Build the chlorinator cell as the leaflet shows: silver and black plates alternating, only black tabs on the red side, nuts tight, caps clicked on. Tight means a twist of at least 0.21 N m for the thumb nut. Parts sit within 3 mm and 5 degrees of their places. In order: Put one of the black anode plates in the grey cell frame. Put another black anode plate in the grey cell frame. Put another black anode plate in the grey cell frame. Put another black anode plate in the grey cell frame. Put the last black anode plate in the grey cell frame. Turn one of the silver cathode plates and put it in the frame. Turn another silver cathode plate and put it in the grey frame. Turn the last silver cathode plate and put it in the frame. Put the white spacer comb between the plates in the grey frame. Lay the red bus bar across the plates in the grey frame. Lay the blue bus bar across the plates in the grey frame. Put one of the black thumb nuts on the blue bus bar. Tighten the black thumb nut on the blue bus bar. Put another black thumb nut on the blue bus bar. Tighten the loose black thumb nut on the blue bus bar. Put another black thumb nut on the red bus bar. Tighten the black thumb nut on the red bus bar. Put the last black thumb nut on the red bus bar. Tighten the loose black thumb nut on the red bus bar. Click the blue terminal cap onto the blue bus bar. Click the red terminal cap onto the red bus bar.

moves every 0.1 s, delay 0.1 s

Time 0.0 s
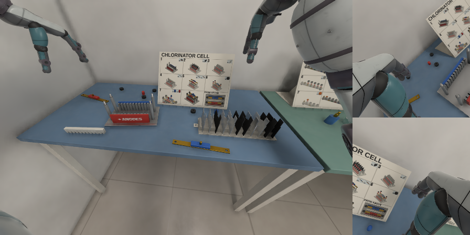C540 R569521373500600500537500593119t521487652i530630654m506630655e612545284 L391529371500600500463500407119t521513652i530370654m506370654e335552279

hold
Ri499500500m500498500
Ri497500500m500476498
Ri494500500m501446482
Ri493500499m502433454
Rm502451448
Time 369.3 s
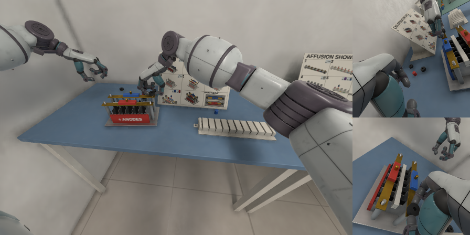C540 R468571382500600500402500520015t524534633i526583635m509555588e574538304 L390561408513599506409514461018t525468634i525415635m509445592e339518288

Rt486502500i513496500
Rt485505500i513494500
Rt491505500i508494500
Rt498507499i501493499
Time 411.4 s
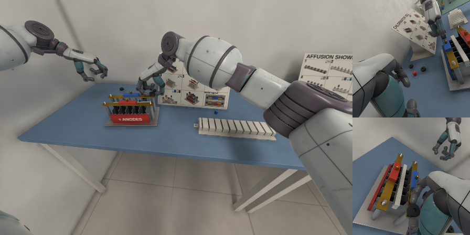C540 R468572382500600500402500520016t515533633i535584635m509555593e574538304 L390561408513599506409514461018t525468634i525415635m509445592e340518288

Rt494506500i504494500
Rt502507500i499493499
Rt505508499i496493498
Rt506505500
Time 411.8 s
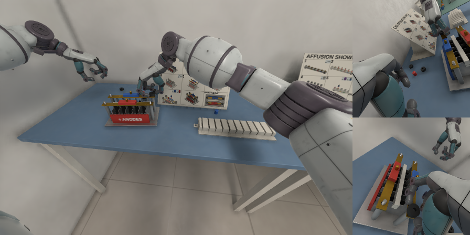C540 R468572382500600500402500520004t508540633i541575634m509555593e574538304 L390561408513599506409514461018t525468634i525415635m509445592e340518288

R500501500t505503499i497497499
Rt506502499i496498499
Rt507501499i495499499
Rt508501499i493499499
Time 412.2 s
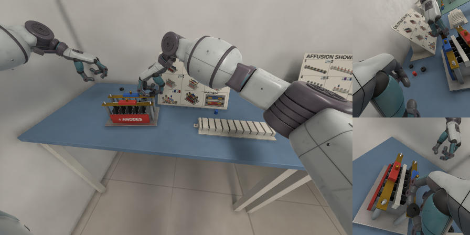C540 R468572382500600500402500520005t511540633i539575635m509555593e574538304 L390561408513599506409514461018t525468634i525415635m509445592e339518288

Rt509501498i493499498
Rt510502498i493498498
Rt509503498i494497498
Rt508503498i495496498
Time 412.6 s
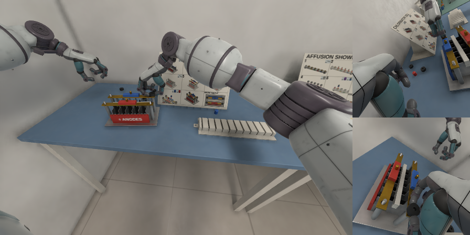C540 R468572382500600500402500520010t519537633i530580635m509555593e574538304 L390561408513599506409514461018t525468634i525415635m509445592e339518288

Rt504498500i497501500
Rt503497500i499503500
Rt501496499i500505500
Rt498498499i504503500
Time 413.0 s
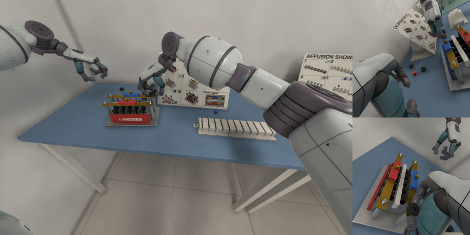C540 R468572382500600500402500520015t523534633i526582635m509555593e574538304 L390561408513599506409514461018t525468634i525415635m509445592e339518288

Rt491500500i510500500
Rt485503500i514496500
Rt485505500i513494500
Rt492506500i507493500
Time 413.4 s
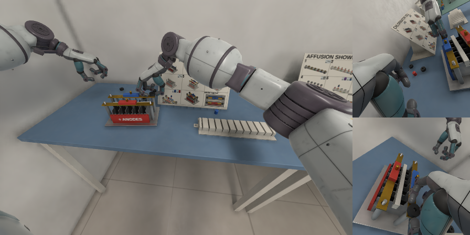C540 R468572382500600500402500520015t512534633i538582635m509555593e574538304 L390561408513599506409514461018t525468634i525415635m509445592e340518288

Rt499507500i500493500
Rt504508500i496492499
Rt505507499i495493498
Rt505504499i496496498
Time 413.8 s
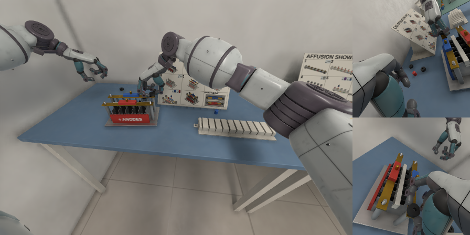C540 R468572382500600500402500520003t508541633i541574635m509555593e574538304 L390561408513599506409514461018t525468634i525415635m509445592e339518288

Rt506502499i496497498
Rt507502499i495498498
Rt508501499i494498498
Rt509502498i493498498
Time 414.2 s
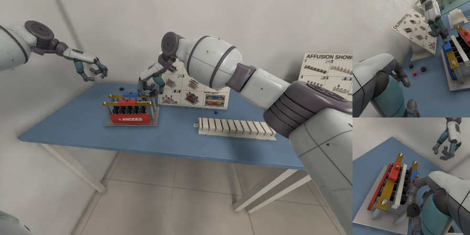C540 R468572382500600500402500520006t511539634i537576635m509555593e574538304 L390561408513599506409514461018t525468634i525415635m509445592e340518288

Rt510502498i494498498
Rt510503498i494497498
Rt508503498i495496498
Rt506504498i496496498
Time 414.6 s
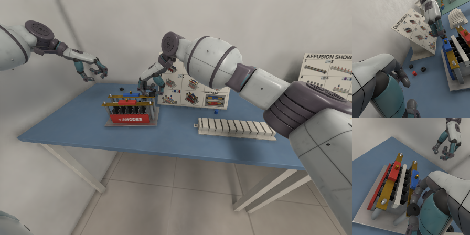C540 R468572382500600500402500520011t521536634i529580635m509555593e574538304 L390561408513599506409514461018t525468634i525415635m509445592e339518288

Rt502498500i498503500
Rt502496499i500505500
Rt499497499i502505500
Rt494499499i507502500
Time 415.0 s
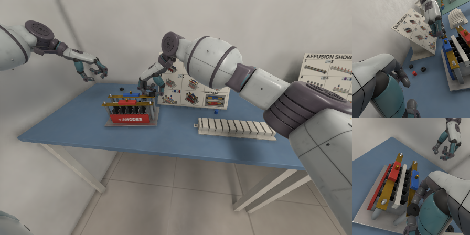C540 R468572382500600500402500520016t524533633i526583635m509555593e574538304 L390561408513599506409514461018t525468634i525415635m509445592e339518288

Rt487501500i512498500
Rt484504500i514494500
Rt489505500i510493500
Rt496507500i503493499
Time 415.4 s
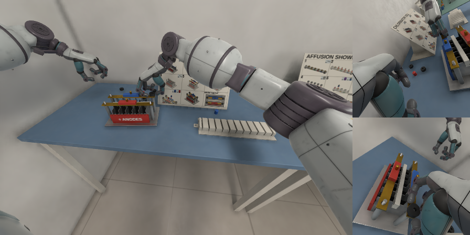C540 R468572382500600500402500520013t509535633i541581635m509555593e574538304 L390561408513599506409514461018t525468634i525415635m509445592e339518288

Rt503508500i498493499
Rt505508499i495493498
Rt505505500i496495499
Rt505502499i497497499
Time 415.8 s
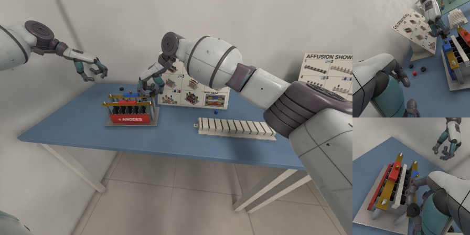C540 R468572382500600500402500520002t509542633i540574634m509555593e574538304 L390561408513599506409514461018t525468634i525415635m509445592e339518288

Rt506501499i496498499
Rt508501499i495499499
Rt509501499i494499499
Rt509501498i493499498
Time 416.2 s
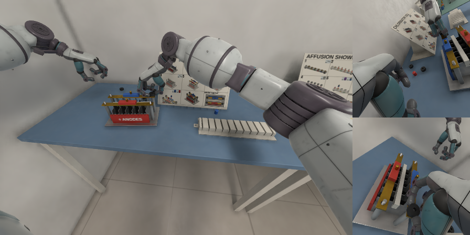C540 R468572382500600500402500520007t513539633i537576635m509555593e574538304 L390561408513599506409514461018t525468634i525415635m509445592e340518288

Rt509502498i493498498
Rt509503498i494497498
Ri496496498
Rt504498500i498502500
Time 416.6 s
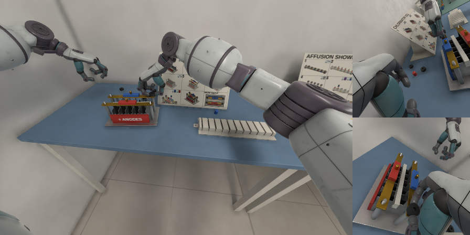C540 R468572382500600500402500520011t521536633i528580635m509555593e574538304 L390561408513599506409514461018t525468634i525415635m509445592e339518288

Rt502497499i499505500
Rt501496499i500505500
Rt496498500i504503500
Rt489500500i510499500
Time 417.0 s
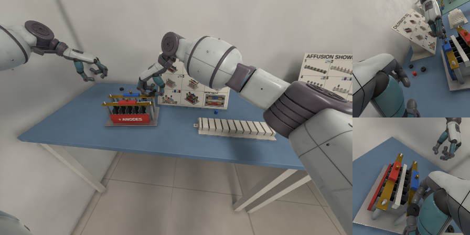C540 R468572382500600500402500520017t524532633i527584635m509555593e574538304 L390561408513599506409514461018t525468634i525415635m509445592e339518288

Rt484504500i514495500
Rt486505500i512494500
Rt493506500i506493500
Rt501507500i500493499
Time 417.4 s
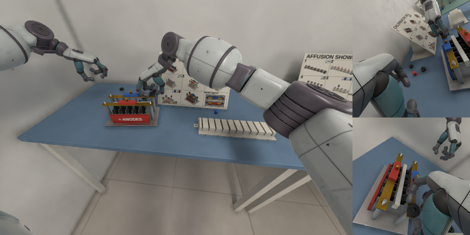C540 R468572382500600500402500520011t507536633i542579635m509555593e574538304 L390561408513599506409514461018t525468634i525415635m509445592e339518288

Rt505508499i496492498
Rt506506499
Rt505503499i497497499
Rt505502499i496498499
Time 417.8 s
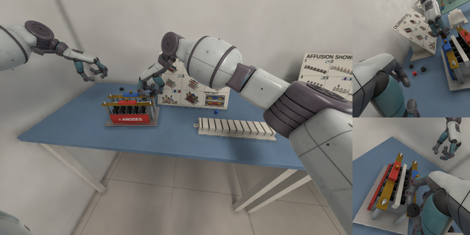C540 R468572382500600500402500520003t509541633i540574634m509555593e574538304 L390561408513599506409514461018t525468634i525415635m509445592e339518288

Rt507501499i495498499
Rt508501499i494499499
Rt509501499i493499499
Rt510502498i493499498
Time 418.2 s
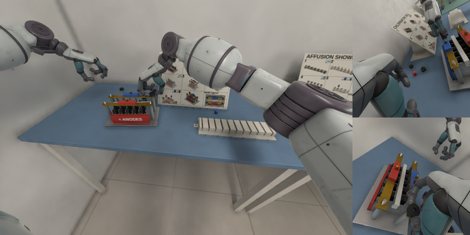C540 R468572382500600500402500520008t513538633i536577635m509555593e574538304 L390561408513599506409514461018t525468634i525415635m509445592e340518288

Rt510503498i494498498
Rt509503498i495496498
Rt505498500i497500500
Rt503497500i498503500
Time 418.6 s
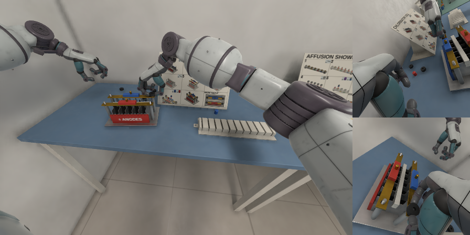C540 R468572382500600500402500520012t522536634i527580635m509555593e574538304 L390561408513599506409514461018t525468634i525415635m509445592e339518288

Rt502496499i500505500
Rt498498499i502504500
Rt492500500i508501500
Rt486502500i513496500
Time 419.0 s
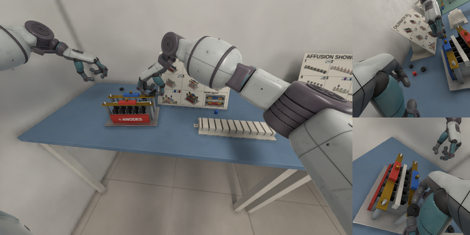C540 R468572382500600500402500520018t522532633i528585635m509555593e574538304 L390561408513599506409514461018t525468634i525415635m509445592e339518288

Rt485505500i514494500
Rt490506500i508493500
Rt498507500i502493500
Rt504508499i497493499
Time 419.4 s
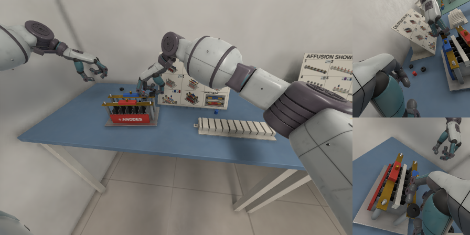C540 R468572382500600500402500520009t507537633i543578635m509555593e574538304 L390561408513599506409514461018t525468634i525415635m509445592e339518288

Rt506507499i496493498
Rt505504499i496496498
Rt505503499
Rt506502499i495498499
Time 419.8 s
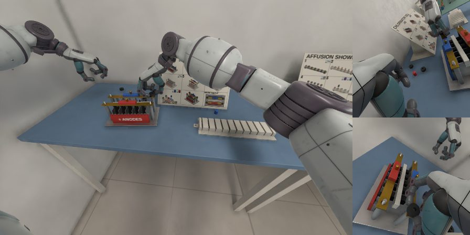C540 R468572382500600500402500520004t510541633i540575635m509555593e574538304 L390561408513599506409514461018t525468634i525415635m509445592e339518288

Rt508501499i494498498
Rt509501498i493499498
Rt510502498i493498498
Rt511503498i494498498
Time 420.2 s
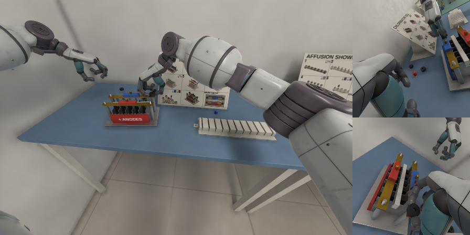C540 R468572382500600500402500520008t514538633i534578635m509555593e574538304 L390561408513599506409514461018t525468634i525415635m509445592e339518288

Rt510503498i494497498
Rt509503498
Rt504497500i497502500
Rt503496500i499505500
